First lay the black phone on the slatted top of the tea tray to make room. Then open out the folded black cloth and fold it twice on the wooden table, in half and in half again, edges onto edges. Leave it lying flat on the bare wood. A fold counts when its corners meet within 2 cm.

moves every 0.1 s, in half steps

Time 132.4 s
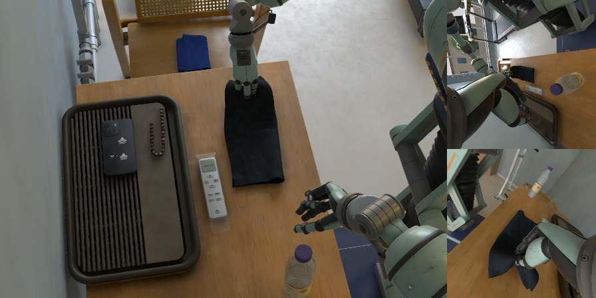C556 R514874546500600505506505400000t515537625i525549625m507553626r490543555e576789602 L536807413426567499472468409025t515473624i523434625m506433625r490460566e621767334

R507456453512500501500
R506460449514500501500
R506466445516500501500e456498469
R506472439518500503500e449500462
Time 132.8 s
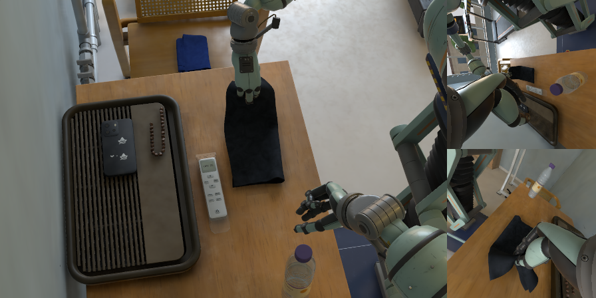C556 R515866536500599515507515401000t514537625i525549625m507552626r490543555e572787600 L537807413426567499472468409025t515473624i523434625m506433625r490460566e621767334

R506476439518500503500i493482491
R508482443518500503500
R506488451516500501500
R505490462512500501500m498483490
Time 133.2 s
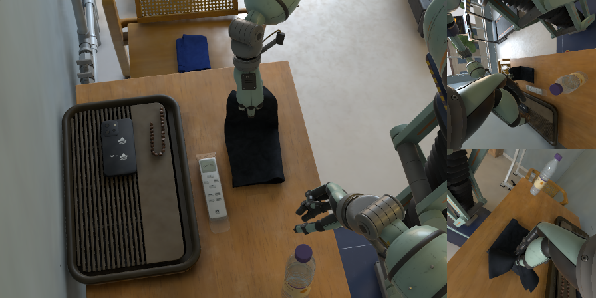C556 R516862524498596528506528404000t514537625i524549625m506552625r490543555e564787593 L537807413426567499472468409025t515473624i523434625m506433625r490460566e621767334

R504494476506500502500
R503496490
hold
hold
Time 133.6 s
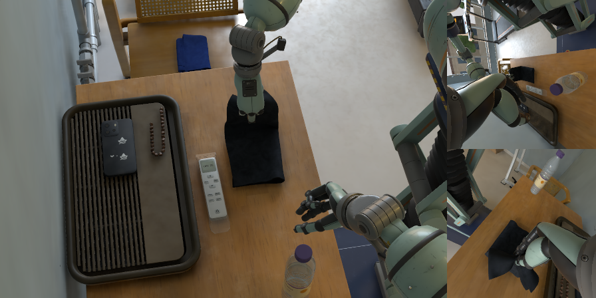C556 R516861520498595531506531405000t514537625i524549625m506552625r490543555e562788591 L537807413426567499472468409025t515473624i523434625m506433625r490460566e621767334

hold
R502500502502500500500
hold
R504498500
hold
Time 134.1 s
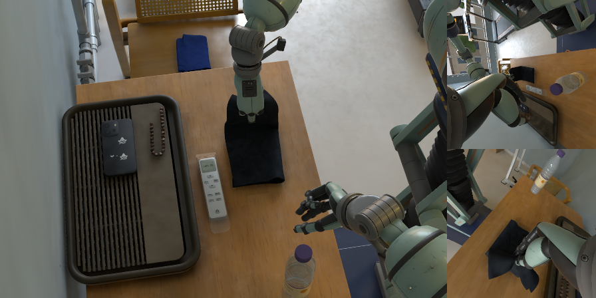C556 R516861520498595532506532405000t514537625i524549625m506552625r490543555e562788591 L536807413426567499472468409025t515473624i523434625m506433625r490460566e621767334

hold
hold
hold
R503502490504500502500
R505506480510500501500
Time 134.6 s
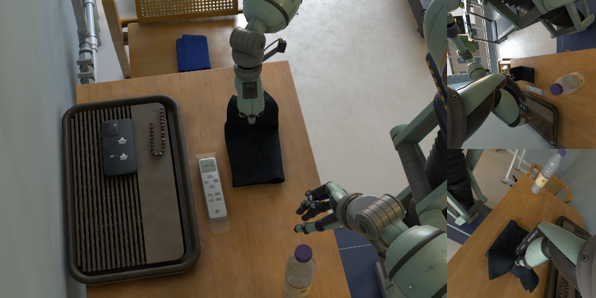C556 R516862519498594534506534406000t514537625i524549625m506552625r490543555e561788590 L537807413426567499472468409025t515473624i523434625m506433625r490460566e621767334

R506510468514498503500
R505514460518496503500
R507518453522496502500
R506522449524496504500e448516416
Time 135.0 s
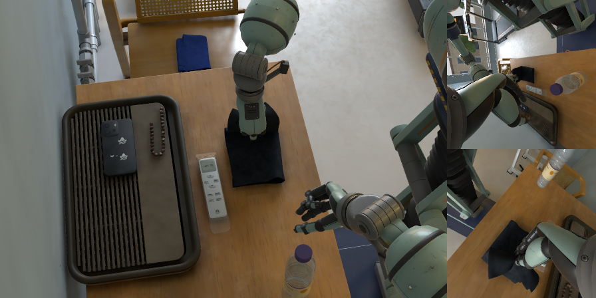C556 R517866510496588547508547412000t514537625i524549625m506552625r490543555e554791580 L536807413426567499472468409025t515473624i523434625m506433625r490460566e621767334

R506528451526498504500
R507532453526498504500
R507536457526498504500
R507540461528498504500
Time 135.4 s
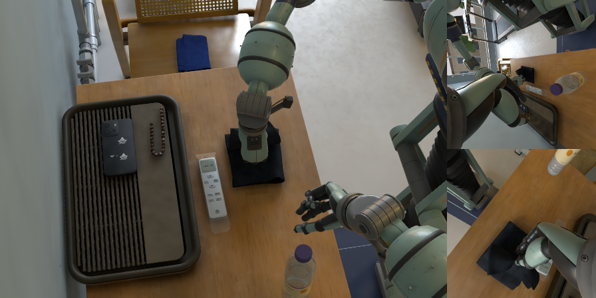C556 R518873501493577564508564424000t514537625i524549625m506552625r490543555e545795563 L537807413426567499472468409025t515473624i523434625m506433625r490460566e621767334

R506538469524500504500
R506536475520500505500
R505534484518500505500
R505528488516498503500
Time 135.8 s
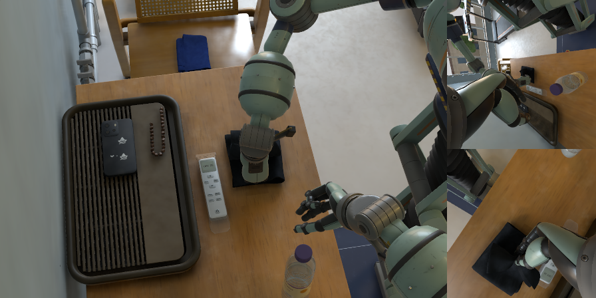C556 R518881496492565576507576435000t514537625i524549625m506552625r490543555e543800548 L537807413426567499472468409025t515473624i523434625m506433625r490460566e621767334

R505522492512498501500
R504514494508500501500
R502506498
hold
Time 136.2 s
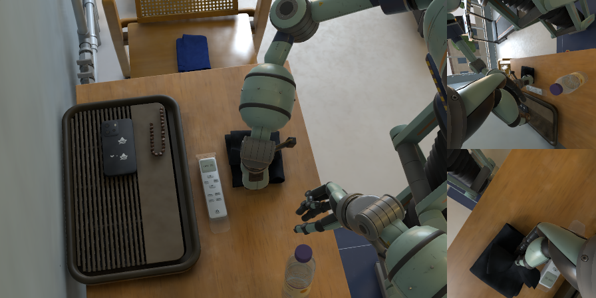C556 R518884495491561579507579440000t515537625i524549625m506551625r490543555e543802542 L536807413426567499472468409025t515473624i523434625m506433625r490460566e621767334

hold
hold
R506500498502494502500
R508502493502486502500
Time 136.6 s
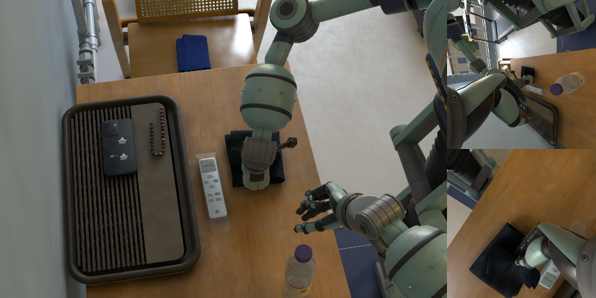C556 R518884495488560579508580440000t515537625i524549625m506551625r490543555e543802542 L536807413426567499472468409025t515473624i523434625m506433625r490460566e621767334

R509500491502484500500
R510500495504486500500
R506500498504490500500
hold
